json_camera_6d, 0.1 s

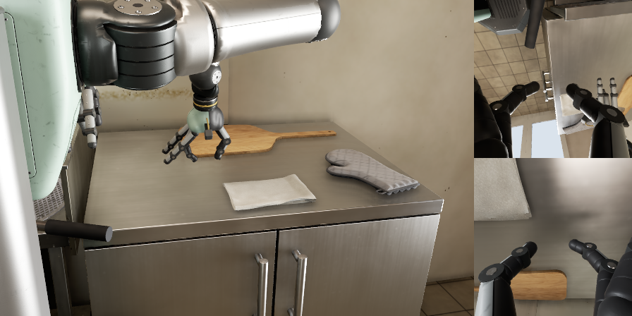R -82 -8 1198, -3 82 57, -98 10 -19, 44, tips 0 -32 145, 23 103 129, 0 30 146, -23 103 129. L -281 -65 890, 15 84 51, -6 -51 86, 36, tips 0 28 145, 23 -102 130, 0 -26 147, -23 -103 129. Camera 521, 2 -93 -37
{"right": {"position": [-0.082, -0.008, 1.198], "rotation": [0.217, 0.565, -0.796, -0.976, 0.100, -0.195], "gripper": 0.044, "thumb": [0.000, -0.032, 0.145], "index": [0.023, 0.103, 0.129], "middle": [0.000, 0.030, 0.146], "ring": [-0.023, 0.103, 0.129]}, "left": {"position": [-0.281, -0.065, 0.890], "rotation": [-0.986, 0.164, 0.027, -0.062, -0.509, 0.858], "gripper": 0.036, "thumb": [0.000, 0.028, 0.145], "index": [0.023, -0.102, 0.130], "middle": [0.000, -0.026, 0.147], "ring": [-0.023, -0.103, 0.129]}}

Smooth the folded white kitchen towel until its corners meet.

{"right": {"position": [-0.073, 0.010, 1.160], "rotation": [0.221, 0.547, -0.808, -0.975, 0.144, -0.169], "gripper": 0.044, "thumb": [0.000, -0.032, 0.145], "index": [0.023, 0.103, 0.129], "middle": [0.000, 0.029, 0.147], "ring": [-0.023, 0.103, 0.129]}, "left": {"position": [-0.280, -0.065, 0.890], "rotation": [-0.986, 0.164, 0.027, -0.062, -0.510, 0.858], "gripper": 0.036, "thumb": [0.000, 0.028, 0.145], "index": [0.023, -0.103, 0.129], "middle": [0.000, -0.026, 0.146], "ring": [-0.023, -0.103, 0.129]}}
